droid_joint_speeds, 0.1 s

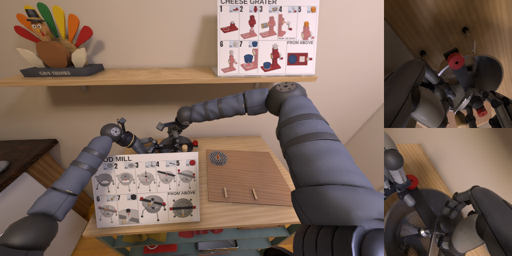R joints 109 34 -122 94 71 -46 62, 633 -147 198, 0 0 -100, 99 17 0, 35, tips 15 21 124, 24 72 125, 6 72 125, -10 40 66, -22 39 59. L joints 60 12 -48 69 78 -79 125, 618 -70 199, -5 -97 -23, -11 -22 97, 0, tips 21 -44 81, 17 -48 125, 6 -43 75, -10 -40 66, -22 -39 60. Torso joints 793. Base. Camera 131 -35 641, 75 -31 -58, -39 -92 0

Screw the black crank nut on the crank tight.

[-0.23, 0.20, 0.24, -0.29, 1.08, 0.45, -2.25, 0.63, 0.000, 0.000, 0.000, 0.000, 0.000, 0.000, 0.000, 0.000, 0.000, 0.000, 0.000, 0.000, 0.000, 0.000, 0.000, 0.00, -0.01, 0.00, 0.00, -0.01, 0.00, 0.01, 1.00, 0.000, 0.000, 0.000, 0.000, 0.000, 0.000, 0.000, 0.000, 0.000, 0.000, 0.000, 0.000, 0.000, 0.000, 0.000, 0.000, 0.000, 0.000, 0.00]
